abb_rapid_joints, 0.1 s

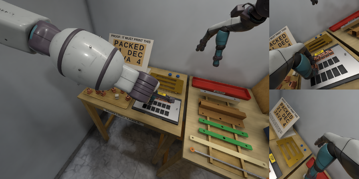R joints 87 65 -28 119 -115 94 -142, 685 -369 257, 0 0 -100, 100 0 0, 119, tips 21 -14 152, 30 130 154, 6 130 155. L joints 140 21 -118 127 42 -64 105, 597 -114 49, 7 -7 -100, -93 35 -9, 7, tips 21 -39 153, 24 -76 155, 9 -56 79. Torso joints 343. Base. Head -3 46. Camera 243 -4 494, 70 -3 -72, -5 -100 0
T_ROB_R: MoveAbsJ [87.5,64.6,-27.9,119.0,-115.4,94.3,-142.0], vmax, fine, tool0;
T_ROB_R: g_MoveTo 119.0;
T_ROB_R: Set_thumb [21.3,-13.5,151.9];
T_ROB_R: Set_index [30.0,129.6,153.6];
T_ROB_R: Set_middle [5.7,130.2,154.5];
T_ROB_L: MoveAbsJ [139.6,20.8,-118.5,127.2,41.8,-63.7,105.1], vmax, fine, tool0;
T_ROB_L: g_MoveTo 7.0;
T_ROB_L: Set_thumb [21.2,-38.7,153.1];
T_ROB_L: Set_index [23.5,-76.4,155.3];
T_ROB_L: Set_middle [9.1,-56.0,78.6];
Set_torso [342.9];
Set_base [0.0,0.0,0.0];
Set_head [-2.8,45.8];

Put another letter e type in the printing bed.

T_ROB_R: Set_thumb [21.3,-13.4,152.0];
T_ROB_R: Set_index [30.0,129.5,153.6];
T_ROB_L: g_MoveTo 8.0;
T_ROB_L: Set_thumb [21.2,-37.7,153.1];
T_ROB_L: Set_index [23.5,-77.4,155.3];
T_ROB_L: Set_middle [9.1,-56.1,78.6];
Set_base [0.0,0.1,0.0];
